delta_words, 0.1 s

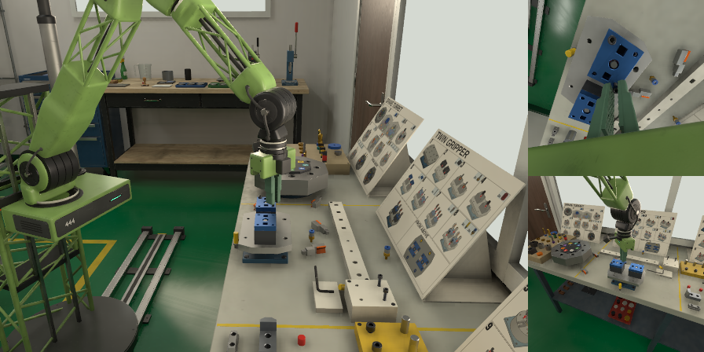R 23 420 919, 1 100 0, 72 0 69, 9. Camera 535, 0 35 94, 100 0 0

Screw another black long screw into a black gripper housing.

R down 6 close 1
